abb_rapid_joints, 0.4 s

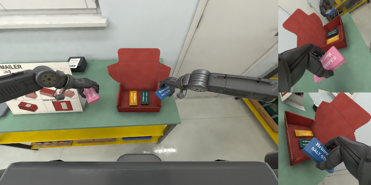R joints 86 62 -104 124 54 -40 39, 465 -146 900, 4 8 -100, 78 62 8, 49, tips 13 8 104, 17 70 105, 4 70 105, -10 70 102, -23 67 92. L joints 100 78 -115 119 97 -40 -24, 439 253 912, 3 2 -100, -53 85 0, 51, tips 13 -7 105, 18 -70 105, 3 -70 105, -11 -71 102, -23 -73 92. Torso joints 703. Base. Head 0 54. Camera 126 0 1363, 58 0 -81, 0 -100 0
T_ROB_R: MoveAbsJ [85.7,62.3,-104.0,124.2,54.3,-39.6,39.2], vmax, fine, tool0;
T_ROB_R: g_MoveTo 49.0;
T_ROB_R: Set_thumb [13.1,8.3,104.5];
T_ROB_R: Set_index [17.4,69.7,105.4];
T_ROB_R: Set_middle [3.8,70.1,105.4];
T_ROB_R: Set_ring [-10.5,69.9,102.1];
T_ROB_R: Set_little [-22.6,67.3,92.2];
T_ROB_L: MoveAbsJ [99.9,77.6,-115.2,119.1,97.0,-39.9,-24.2], vmax, fine, tool0;
T_ROB_L: g_MoveTo 50.7;
T_ROB_L: Set_thumb [12.6,-6.8,104.7];
T_ROB_L: Set_index [18.0,-69.8,105.2];
T_ROB_L: Set_middle [3.1,-70.4,105.2];
T_ROB_L: Set_ring [-10.7,-70.6,102.1];
T_ROB_L: Set_little [-23.1,-73.0,92.3];
Set_torso [702.8];
Set_base [0.0,0.0,0.0];
Set_head [-0.1,54.4];

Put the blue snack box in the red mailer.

T_ROB_R: MoveAbsJ [89.6,51.8,-106.4,114.6,74.2,-38.3,13.4], vmax, fine, tool0;
T_ROB_R: g_MoveTo 34.5;
T_ROB_R: Set_thumb [14.1,32.3,100.4];
T_ROB_R: Set_index [17.1,56.4,104.1];
T_ROB_R: Set_middle [3.4,62.7,104.1];
T_ROB_R: Set_ring [-9.9,66.4,102.0];
T_ROB_R: Set_little [-22.6,67.2,92.2];
T_ROB_L: MoveAbsJ [99.9,77.7,-115.2,119.2,96.9,-39.9,-24.2], vmax, fine, tool0;
T_ROB_L: g_MoveTo 35.9;
T_ROB_L: Set_thumb [13.3,-30.8,101.5];
T_ROB_L: Set_index [18.4,-56.1,104.3];
T_ROB_L: Set_middle [3.3,-63.7,104.2];
T_ROB_L: Set_ring [-10.9,-67.3,102.2];
T_ROB_L: Set_little [-23.4,-74.2,91.7];
Set_base [-0.2,0.1,0.0];
Set_head [-0.2,54.3];
